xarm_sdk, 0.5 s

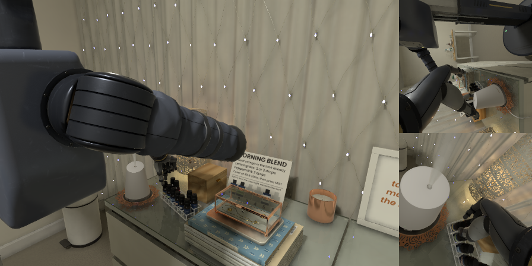R 507 106 84, 4 -4 -100, 90 44 2, 12, tips 15 27 124, 15 67 126, 6 42 72, -10 41 63, -22 39 57. L 345 312 199, 53 -53 -66, 69 73 -3, 96, tips 15 12 123, 23 -106 124, 6 -106 125, -9 -40 66, -21 -39 59. Base. Camera -145 -527 545, 78 55 -28, 57 -82 -1
right.set_servo_cartesian([507.2, 105.7, 83.9, 178.8, 3.0, 116.2])
right.set_gripper_position(109)
right.move_thumb(14.9, 27.1, 124.4)
right.move_index(14.9, 66.9, 125.8)
right.move_middle(6.4, 42.0, 71.8)
right.move_ring(-9.9, 41.1, 63.1)
right.move_little(-21.6, 39.1, 57.1)
left.set_servo_cartesian([345.1, 311.9, 198.5, -177.5, 48.5, 138.4])
left.set_gripper_position(850)
left.move_thumb(14.8, 12.5, 122.9)
left.move_index(23.3, -106.3, 124.1)
left.move_middle(6.3, -106.3, 125.3)
left.move_ring(-9.5, -40.2, 65.8)
left.move_little(-21.4, -38.7, 59.1)
base.move(0.0, 0.0, 0.0)

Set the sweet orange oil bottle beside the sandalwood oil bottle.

right.set_servo_cartesian([493.3, 98.2, 123.2, 176.0, 2.0, 116.1])
right.set_gripper_position(164)
right.move_thumb(14.8, 22.7, 124.4)
right.move_index(14.9, 69.9, 125.8)
right.move_middle(6.5, 43.6, 74.2)
right.move_ring(-9.8, 40.9, 66.3)
right.move_little(-21.6, 39.1, 59.1)
left.set_servo_cartesian([345.1, 311.7, 198.6, -177.5, 48.5, 138.4])
left.move_thumb(14.9, 12.5, 123.0)
left.move_index(23.2, -106.2, 124.1)
left.move_middle(6.2, -105.5, 125.0)
left.move_ring(-9.5, -40.3, 65.3)
left.move_little(-21.2, -38.7, 59.1)
